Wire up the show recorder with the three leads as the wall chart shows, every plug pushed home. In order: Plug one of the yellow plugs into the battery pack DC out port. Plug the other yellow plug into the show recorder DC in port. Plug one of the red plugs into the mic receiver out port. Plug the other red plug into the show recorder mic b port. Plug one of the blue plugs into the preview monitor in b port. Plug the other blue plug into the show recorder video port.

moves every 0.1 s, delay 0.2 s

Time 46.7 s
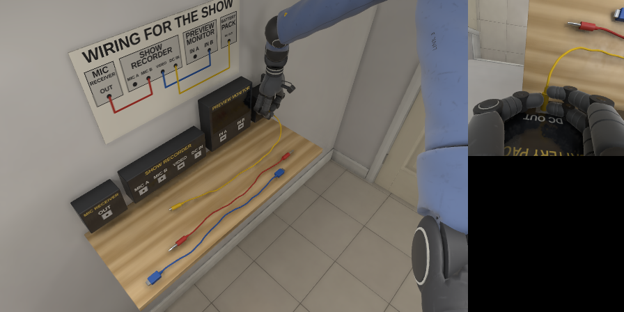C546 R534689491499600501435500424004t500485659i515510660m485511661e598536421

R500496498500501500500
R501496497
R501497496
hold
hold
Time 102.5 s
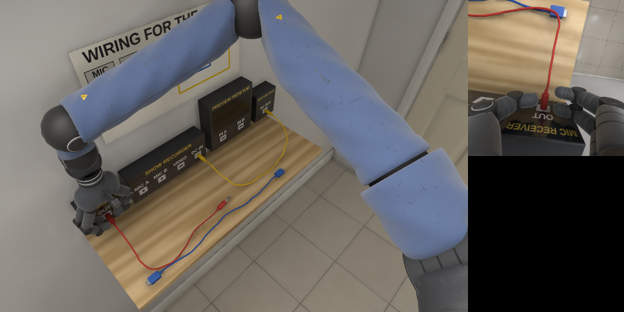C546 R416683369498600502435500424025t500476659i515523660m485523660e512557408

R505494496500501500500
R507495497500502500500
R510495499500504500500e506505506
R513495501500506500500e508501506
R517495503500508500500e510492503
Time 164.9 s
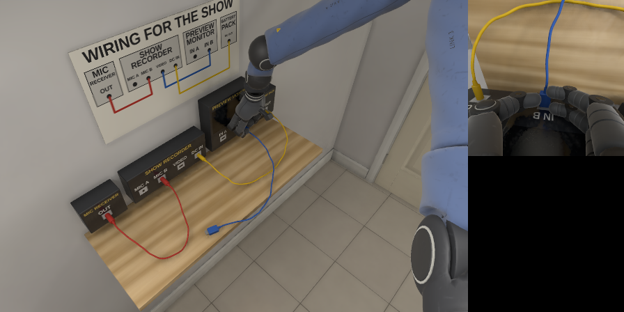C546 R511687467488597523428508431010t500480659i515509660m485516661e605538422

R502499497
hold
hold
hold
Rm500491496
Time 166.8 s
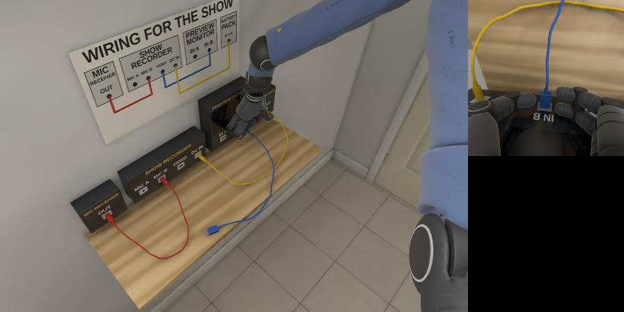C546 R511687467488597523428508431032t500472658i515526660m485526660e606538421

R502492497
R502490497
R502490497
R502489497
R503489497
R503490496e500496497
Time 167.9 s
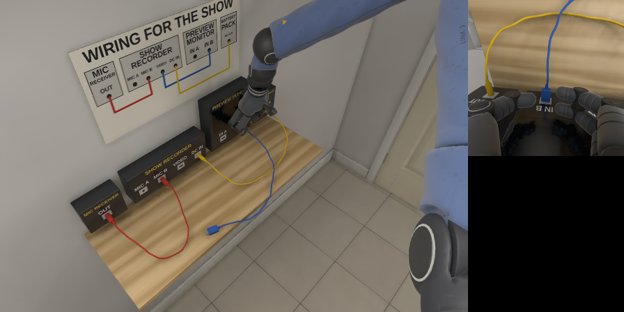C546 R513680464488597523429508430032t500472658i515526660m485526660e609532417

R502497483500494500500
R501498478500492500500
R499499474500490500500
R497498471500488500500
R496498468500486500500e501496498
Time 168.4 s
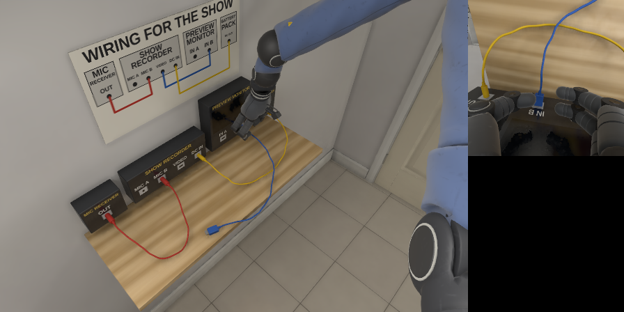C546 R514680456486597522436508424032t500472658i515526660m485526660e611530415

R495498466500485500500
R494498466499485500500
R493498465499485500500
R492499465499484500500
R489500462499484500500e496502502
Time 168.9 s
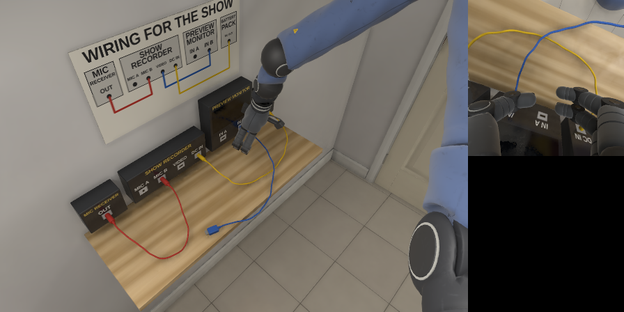C546 R511680439481597518458508410032t500472658i515526660m485526660e612527413

R487502460499483500500e492504504
R485504460500482500500e491507507
R483506459500481501500e489511509
R483508458499481501500e486512510
R482508458499482500500
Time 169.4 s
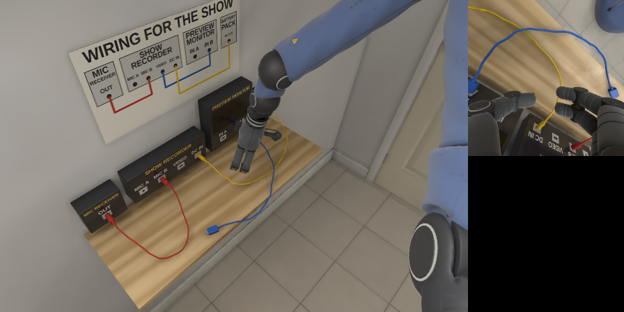C546 R504681419477597511488508401032t500472658i515526660m485526660e607528415

R482508460499483500500
R482510463499484501500
R484511465499484501500e479515511
R486510470499486500500
R487510473500488500500
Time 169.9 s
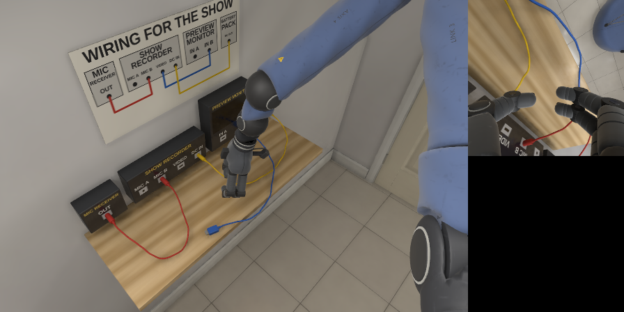C546 R494687398475597502520507402032t500472658i515526660m485526660e595534420

R490510476500490501500
R493509479499492501500
R496508483499494501500
R497508485500495500500
R497507487500496500500
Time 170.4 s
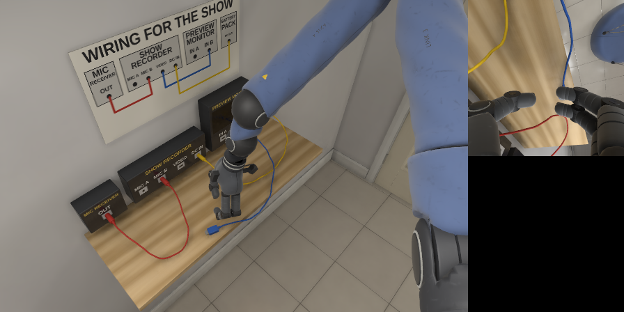C546 R488693386475597497538507408032t500472658i515526660m485526660e584538423

R498507488499497500500
R499507490499498501500
R500507492500498501500
R500506493500498500500
R500506493500498500500
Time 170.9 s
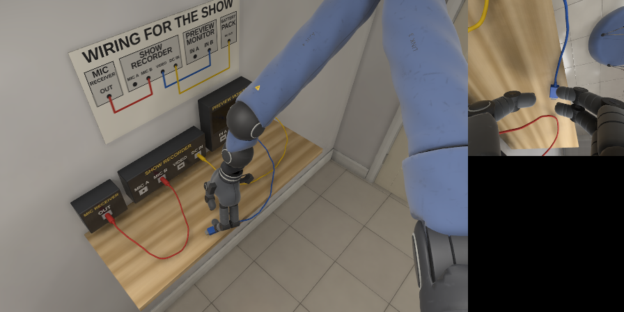C546 R487698380475597495544507410032t500472658i515526660m485526660e578542425

R500505494
R501505494500499500500
R501504495
R501503496
R501502497
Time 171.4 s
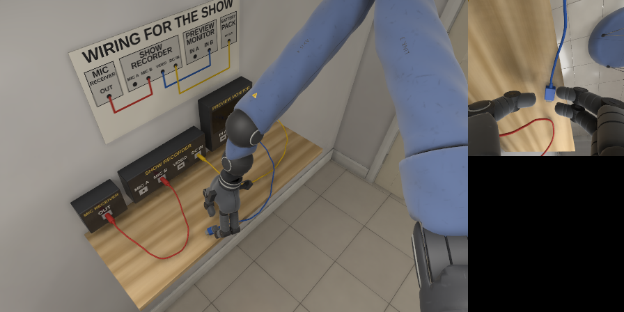C546 R487702377475597494546507412032t500472658i515526660m485526660e574544425

Re501502501
hold
hold
R500500498500499500500
R501502497
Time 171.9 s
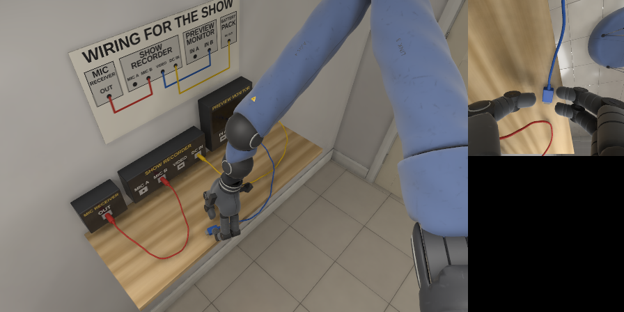C546 R487703377475597494546507412032t500472658i515526660m485526660e574544425

R501504497
R501505498500500501500
R501506498
R501505498
R500503499
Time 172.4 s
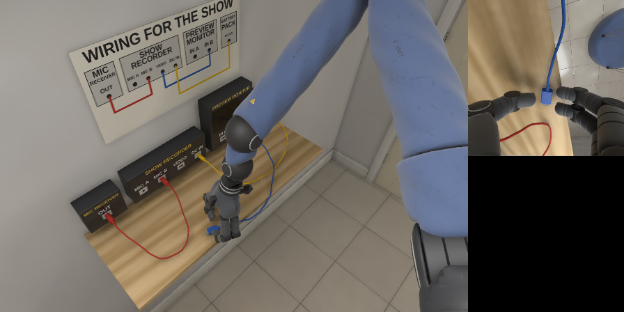C546 R487705376475597494547507412032t500472658i515526660m485526660e573546426

R500501499
R501500499
hold
hold
hold
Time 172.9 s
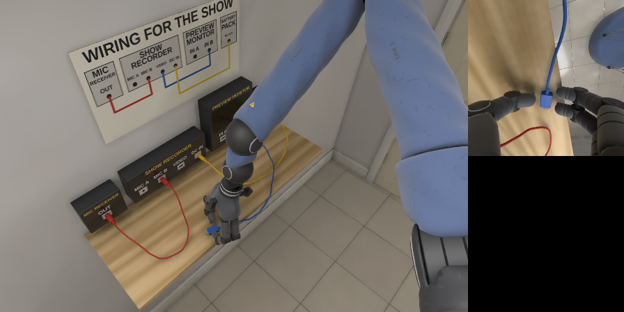C546 R487707376475597494547507412032t500472658i515526660m485526660e572547427

R501499499t500506500i500495500m500495500
R502499499
R502499499m500495500
Rt500503500i500495500m500495500
Ri500495500m500495500
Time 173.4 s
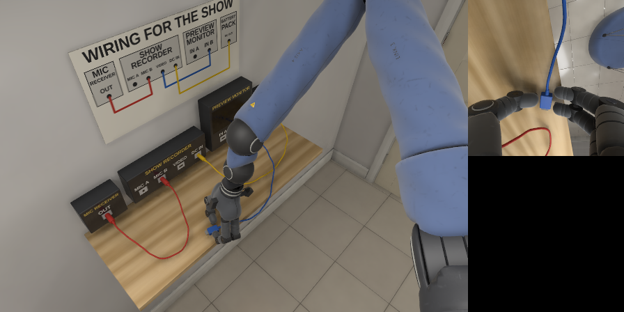C546 R487707376475597494547507412022t500477658i515521660m485522660e572547427

Rt500502500m500495500
Rt500503500i500495500m500495500
Rt500504500i500495500m500495500
Rt500501500m500498500
Rt500499500i500495500m500500499
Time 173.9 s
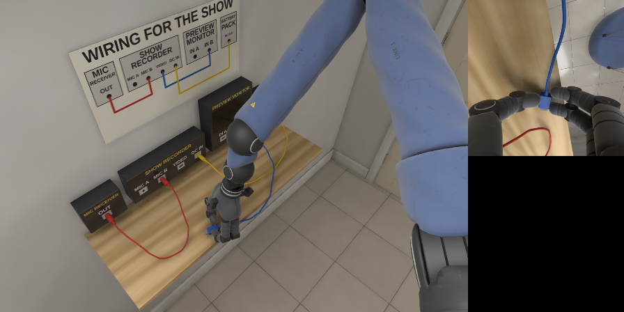C546 R487707376475597494547507412013t500480659i515515660m485516661e572547427

Ri500495501
Ri500495500
Rt500502500i500500499m500499500
Rt500504498i500500498m500497499
Rt500506498i500498498m500496499
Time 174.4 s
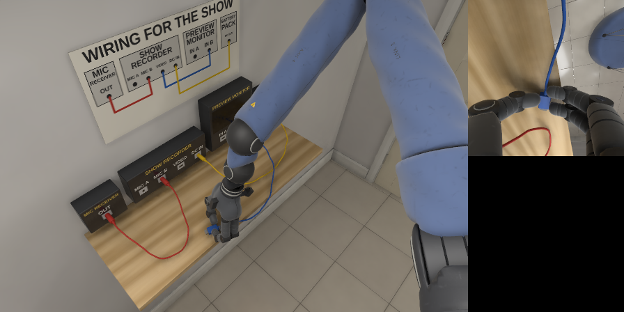C546 R487707376475597494547507412011t500479659i515510661m485516660e572547427

R501500499t500506497i500497498m500496498
Rm500495498
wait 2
Rt500507497i500495498m500493497
Rt500508497
R500499499t500508496i500494497
R500497499
R500495499
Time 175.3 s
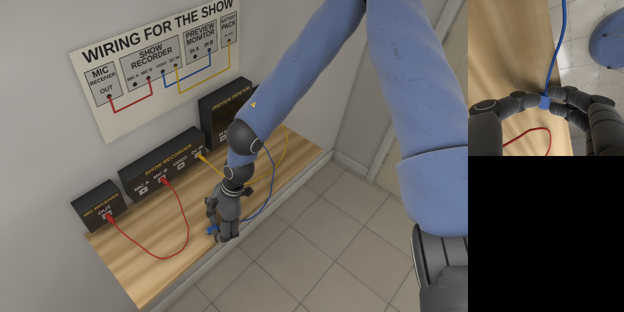C546 R487707376475597494547507412011t500481659i515511660m485516660e572547427

R500493499
R500492499
R500492499
R500491500
R500491500
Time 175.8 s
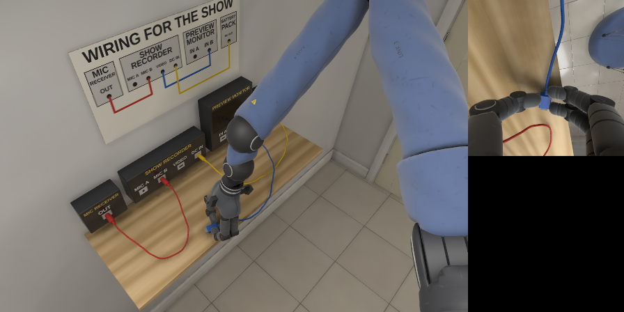C546 R487704377475597494547507412011t500481659i515511660m485516661e574546426

R500494499
hold
hold
R500497500500501500500
R500495501500502500500
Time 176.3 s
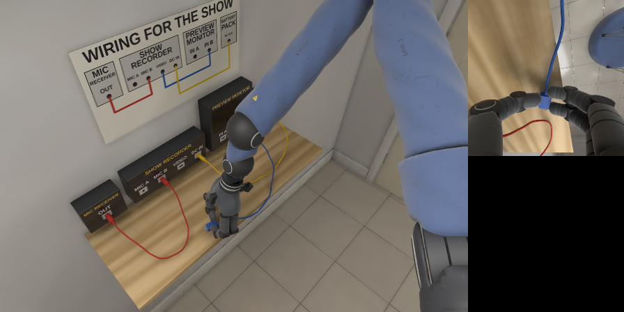C546 R487702377475597494547507412011t500481659i515511660m485516661e575544426

R501494501500503500500
R501494501500504500500
R500494502500505500500
R500494502500505500500
R500494502500505500500e502497499
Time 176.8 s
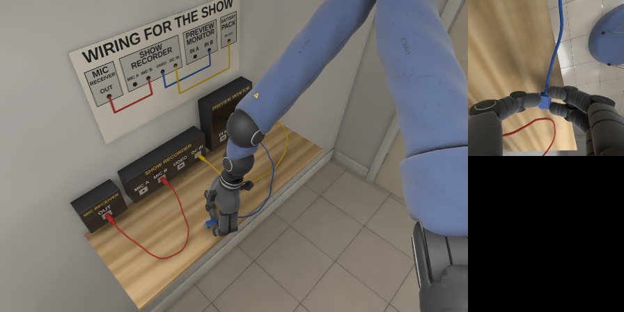C546 R486700378474597495542506409011t500481659i515511660m485516661e576543425

R500493502500506500500
R499492502500506500500
R499492502500507500500
R499492503501508500500i500494497m500492496
R499492504501508500500
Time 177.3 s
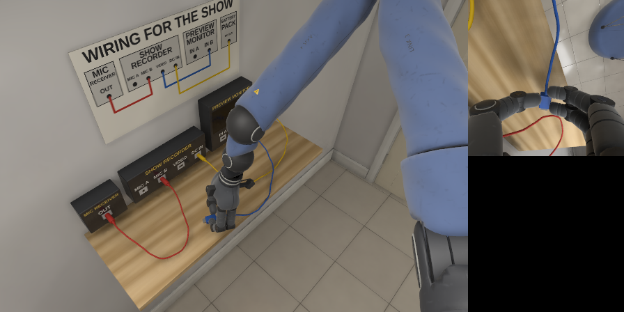C546 R486697380474597497531506405011t500481659i515511660m485516661e577540424

R499491505500509499500
R499491506500510499500
R498491506500510500500
R497490507500511500500
R497490507501511500500
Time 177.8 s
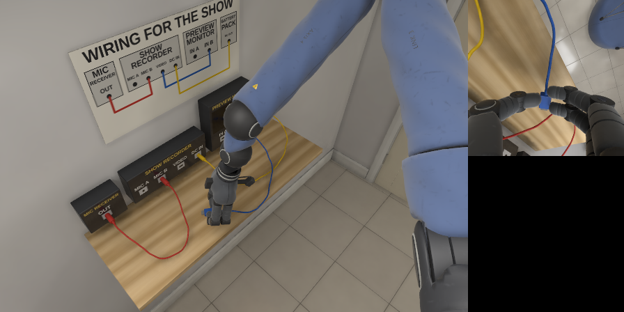C546 R485694383475597502515506401010t500481659i515511660m485516661e577537422

R496491507501512500500
R496492508500513500500
R496492509500513500500
R496494510500514499500e492494496
R496495510501515499500e489494496
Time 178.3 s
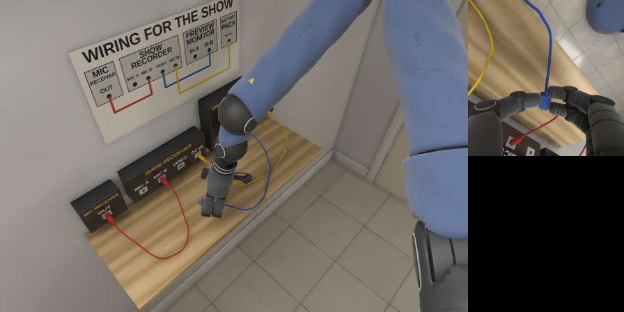C546 R483690389476597508492506400010t500481659i515511660m485516661e575533420

R494495510501516500500e488495496
R494496511500517500500e488496496
R494496513500518500500e488497496
R494495514501518500500e488498497
R493496513501517500500e487499497
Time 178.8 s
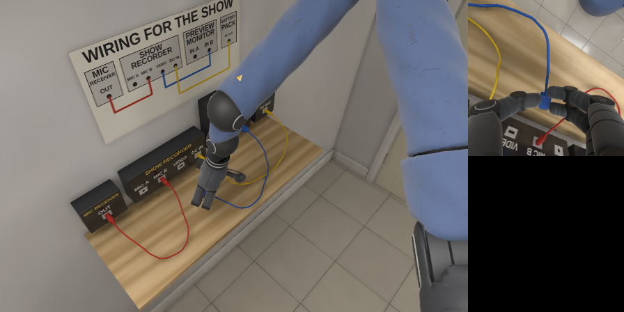C546 R480688396480597514462506408010t500481659i515511660m485516661e568529416

R493497513500516499500
R492497513500514499500
R493497511500512500500
R493498510501509500500
R492498510501507500500
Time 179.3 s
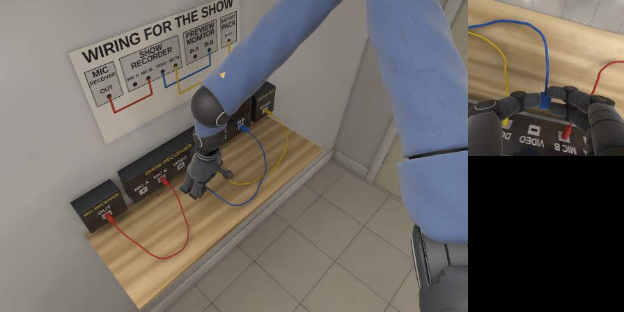C546 R475687403486597519439507421010t500481659i515511660m485516661e562528414

R491497509500504500500
R492498508500502500500
R492498508
R493499506
R493498506
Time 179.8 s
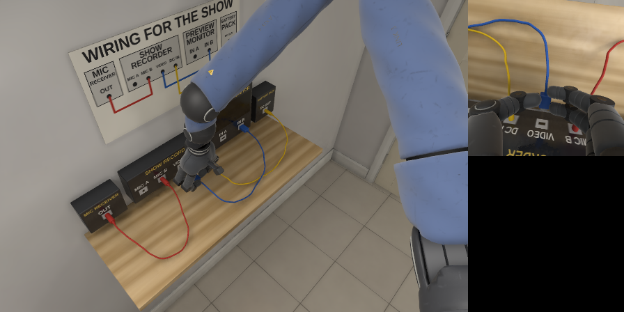C546 R471687409488597521433507426010t500481659i515511660m485516661e558529414

R494499506
R495499505
R496499505
R496498504
R497498503
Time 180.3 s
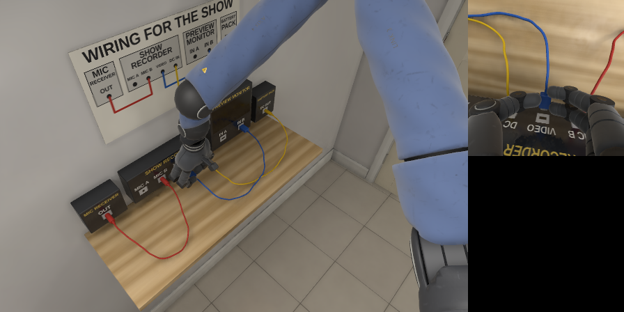C546 R467687412487597521433507426010t500481659i515511660m485516661e556529414

R497498503
R496498503
R497499503
R498499502
hold
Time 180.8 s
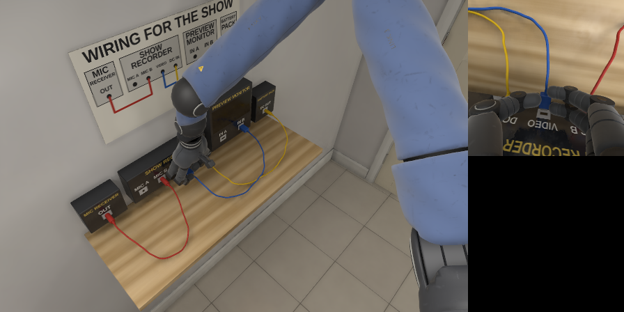C546 R465687415487597521433507426010t500481659i515511660m485516661e555530414

R500498499
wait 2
R500498499
hold
R499497499
hold
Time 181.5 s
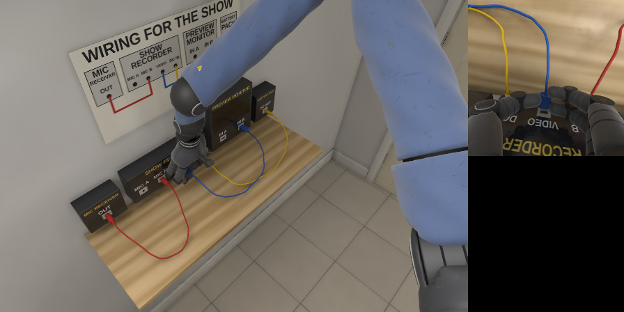C546 R465687415487597521433507426010t500481659i515511660m485516661e555530414

hold
R500498499
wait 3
R500498500t500507497i500495497m500491495
R499499501
R498499501
R498499500
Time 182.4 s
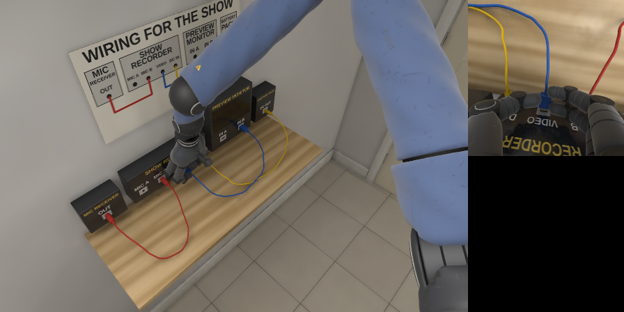C546 R464687416487597521433507426010t500480659i515511660m485516660e555530414

R498498500
R498498501
R498498501
R497498502
R497498502
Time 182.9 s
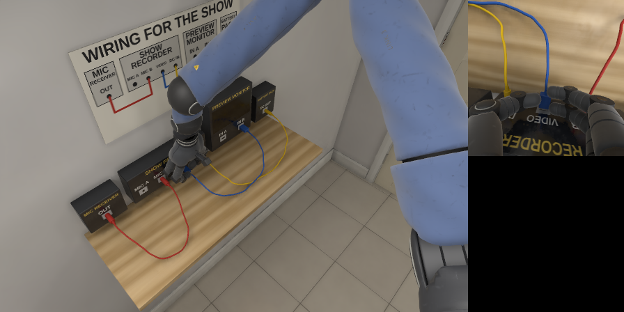C546 R463687416488597521433507426010t500480659i515510660m485516660e554530414

R498498502
R498499501
R497499502
R497498502
R497498503
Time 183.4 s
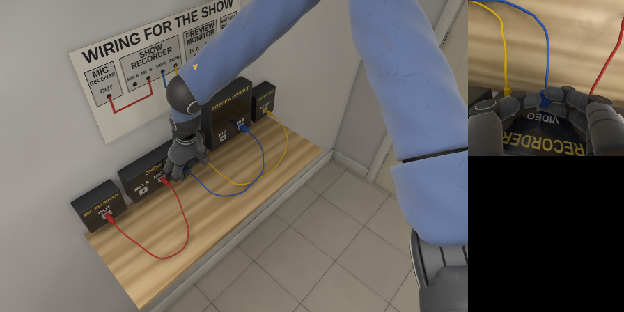C546 R462687417488597521433507426008t500480659i515506657m485516660e553531414

hold
hold
hold
hold
R498498500
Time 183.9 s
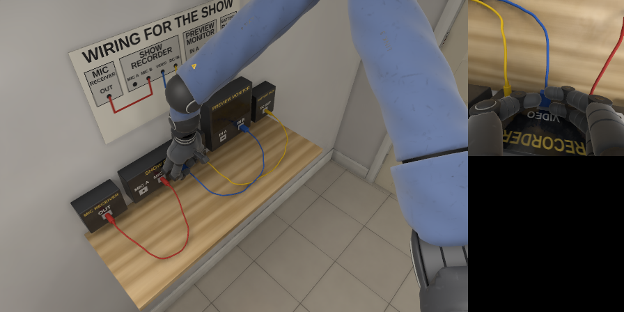C546 R461687418487597521433507426008t500481659i515506657m485516660e553531414

hold
R497499501t500508496i500500501
R497499502
hold
R497499503
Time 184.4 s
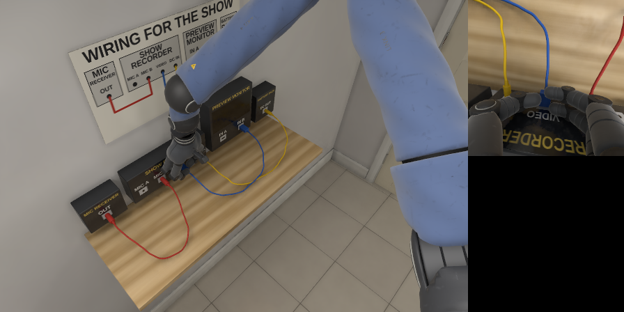C546 R461687418488597521433507426008t500481660i515506657m485516660e553531414

R496499503
Rt500508495i500499500m500493497
R496499503
hold
hold
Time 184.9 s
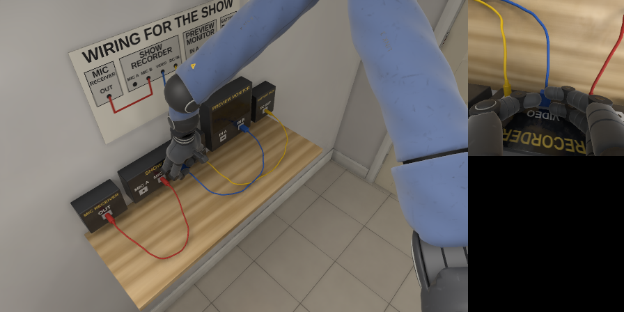C546 R461687418488597521433507426008t500481659i515507657m485516660e552531414

R498499502
R499499501
R500499500e499501501
Re499501501
R501499499
R502499498
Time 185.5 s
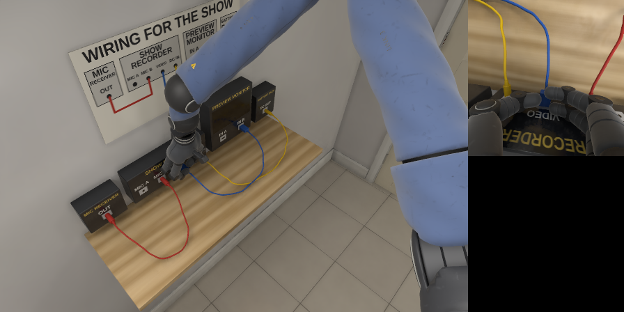C546 R461687418487597521433507426008t500481659i515507657m485516660e552530414

hold
hold
hold
Rt500504498m500497499
Rt500499500i500501500m500499500
Rt500498500i500502500m500501500
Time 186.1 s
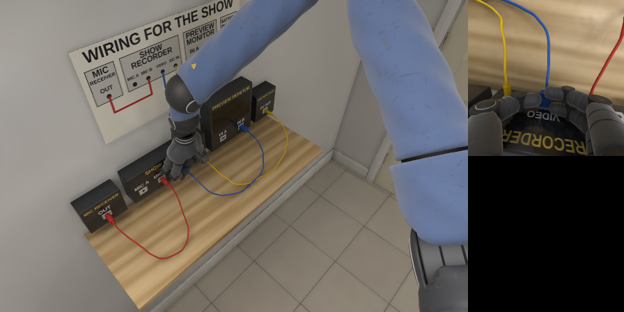C546 R461687418487597521433507426008t500481659i515506657m485516660e553530414

Rt500496500i500504500m500503500
Rt500495500i500505500m500505500
R500498499t500492500i500514502m500509500
Rt500496499i500514502m500506499
Ri500511502
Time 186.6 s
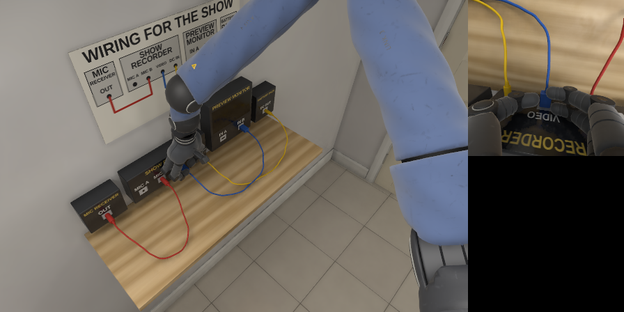C546 R461687418487597521433507426019t500475659i515512658m485521661e553530414

hold
Ri500503501
hold
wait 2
R501496498
R502493497
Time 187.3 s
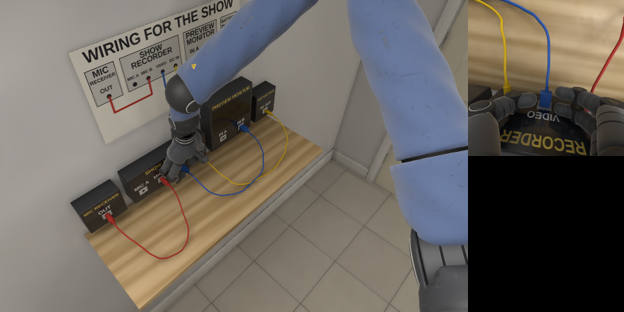C546 R461687418487597521433507426029t500473658i515524660m485525660e553530414

R503490496
R504488496
R506486495
R507484493
R508482492
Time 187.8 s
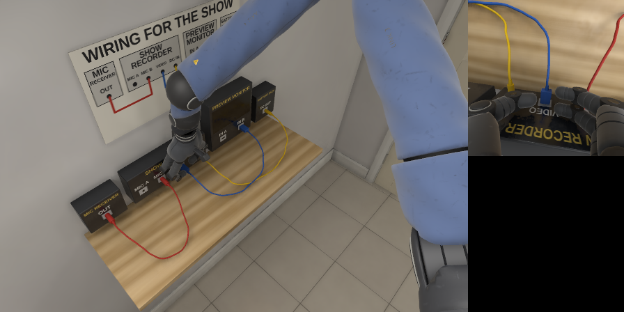C546 R463683417487597521433507426029t500473658i515524660m485525660e556528413

R510481492
R513483491
R514486491e514494499
R513489492e512495499
R512491493e510497499
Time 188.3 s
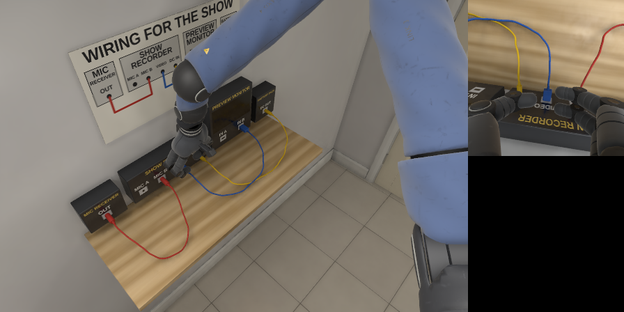C546 R468675413487597521433507426029t500473658i515524660m485525660e564523411

R509492494e508499500
R507494495e506500501
R504496497e503501502
Re501502503
hold
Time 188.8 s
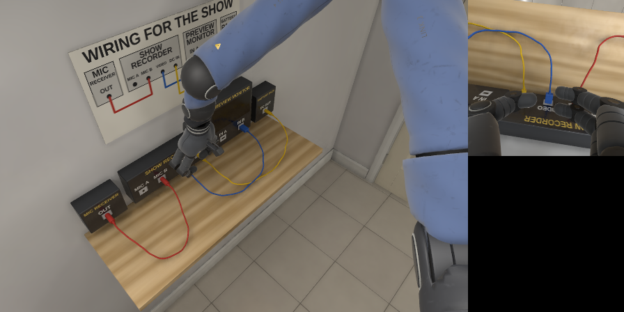C546 R472672411487597521433507426029t500473658i515524660m485525660e568521410

hold
R503496499t500496500i500505500m500504500
R506494498t500489502i500513504m500512504
R508492498t500487510i500521517m500520517
R508491498t500477517i500525517m500525517
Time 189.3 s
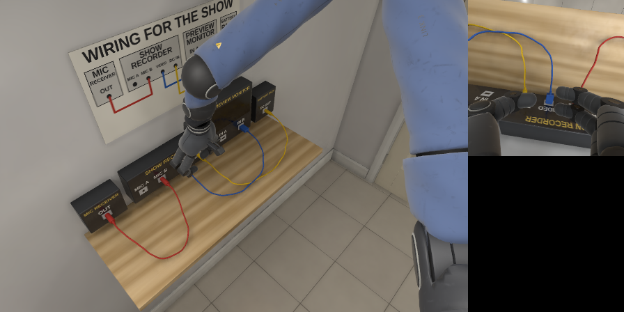C546 R473671411487597521433507426037t500469659i515529661m485529661e570521410

R509490497t500472515i500521510m500521510
R511490497t500470508i500521503m500520503
R512489497t500472502i500527501m500523501
R514489498t500475500i500525502m500528502
R517488498t500483500i500520501m500522501
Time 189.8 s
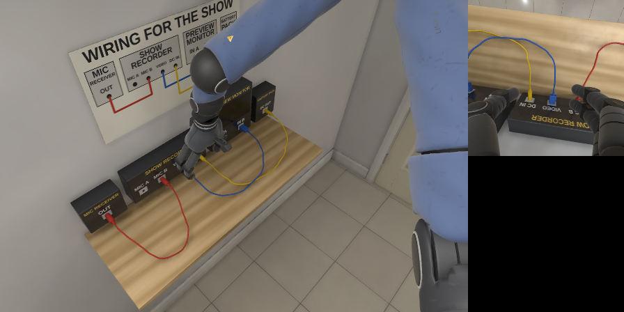C546 R478666410487597521433507426114t500429677i515566678m485564678e577519410

R520487498t500490501
R522485498t500495500i500508499m500508499e526497498
R524484498t500495499e528496497
R526484500t500497499e531498497
R528485500e533500497
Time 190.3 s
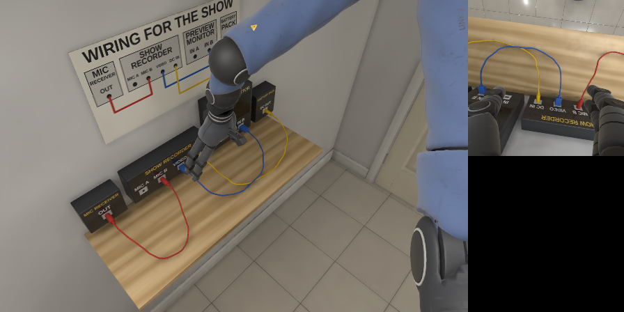C546 R489660410487597521433507426152t500409677i515589678m485590678e590517408

R529486501e535500496
R531486502e536500495
R532487504e538500493
R533487505e539501492
R533487505e538501490
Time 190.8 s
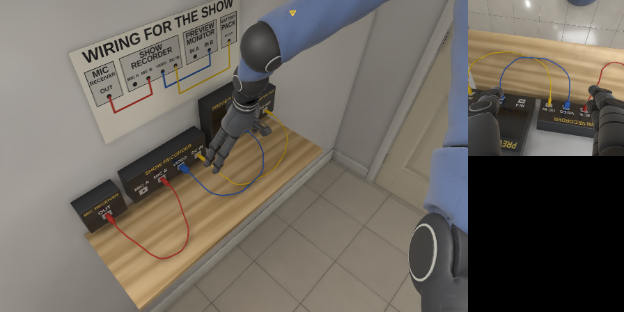C546 R504653412487597521433506426152t500408677i515590678m485591678e610516405

R532488506e537500489
R531490505e534500488
R530491505e533500487
R529492506e530500487
R527493506e529502489
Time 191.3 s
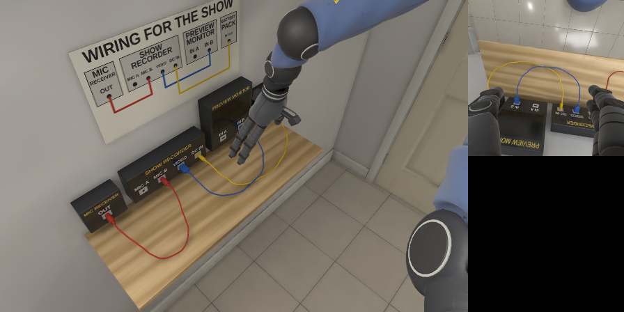C546 R521648415487597520433506426152t500408677i515590678m485591678e630516398

R525494504e530512496
R523494504e531521502
R521495505e526517500
R518496504
R515497503
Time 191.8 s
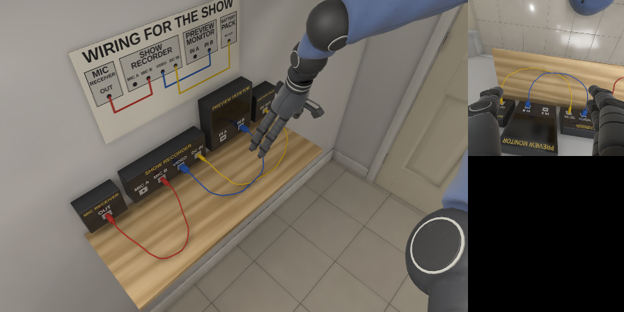C546 R534645419486597520433506426152t500408677i515590678m485591678e647521394

R513496502
R512496502e514507497
R511497502e514512501
Re509510503
R502498500
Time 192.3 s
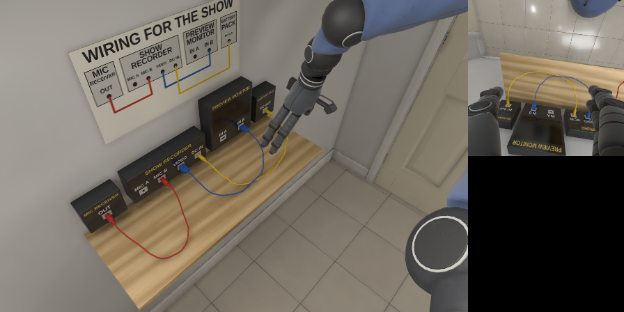C546 R541644420487597521433507426152t500408677i515590678m485591678e654523391

hold
hold
hold
hold
hold
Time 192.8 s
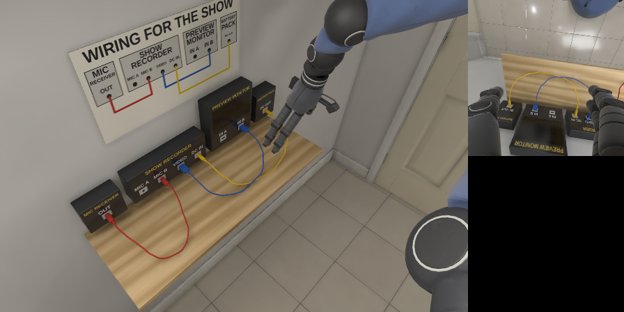C546 R541644421487597521433507426152t500408677i515590678m485591678e654524391

hold
hold
hold
hold
hold
